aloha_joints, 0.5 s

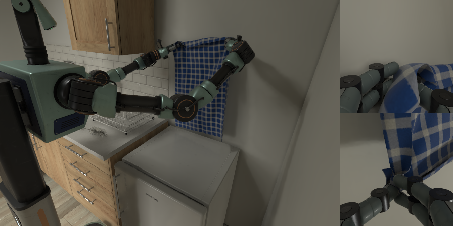R joints 69 42 59 90 -58 -135, 739 -484 646, 89 43 13, -44 90 2, 0, tips 0 -6 145, 12 4 148, -12 4 147. L joints 75 -22 35 93 -22 5, 818 -132 612, 68 -62 38, -70 -71 9, 0, tips 0 6 147, 12 -5 147, -12 -6 148. Torso joints 792. Camera -232 -759 683, 76 50 -41, 56 -83 2
[1.303, -0.380, 0.614, 1.625, -0.383, 0.089, 0.00, 0.000, 0.006, 0.147, 0.012, -0.005, 0.147, -0.012, -0.006, 0.148, 1.196, 0.741, 1.022, 1.565, -1.007, -2.356, 0.00, 0.000, -0.006, 0.145, 0.012, 0.004, 0.148, -0.012, 0.004, 0.147, 0.792]

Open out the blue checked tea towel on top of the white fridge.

[1.299, -0.379, 0.621, 1.619, -0.385, 0.095, 0.00, 0.000, -0.021, 0.131, 0.012, 0.015, 0.136, -0.012, 0.014, 0.137, 1.192, 0.746, 1.026, 1.570, -1.006, -2.354, 0.00, 0.000, 0.017, 0.132, 0.012, -0.017, 0.137, -0.012, -0.015, 0.137, 0.792]
